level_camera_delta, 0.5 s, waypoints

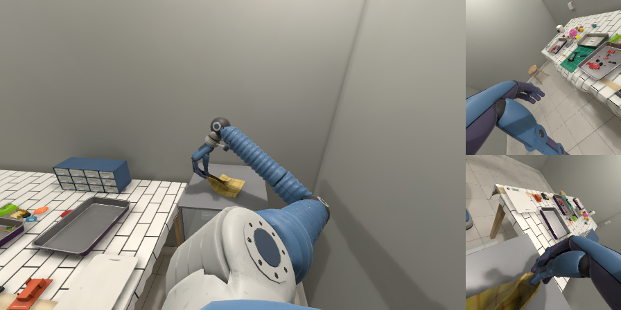R -110 475 745, 11 99 3, -96 12 -27, 2, tips 14 25 145, 23 43 141, 6 42 143, -10 41 138. L -734 256 68, 0 100 0, 100 0 -7, 116, tips 15 27 139, 23 -111 142, 6 -111 142, -10 -112 137. Camera 695, 2 44 90, 100 -4 0

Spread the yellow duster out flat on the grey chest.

R461544486503497493498t501514500i498494497m499495497r500501500 L500500500
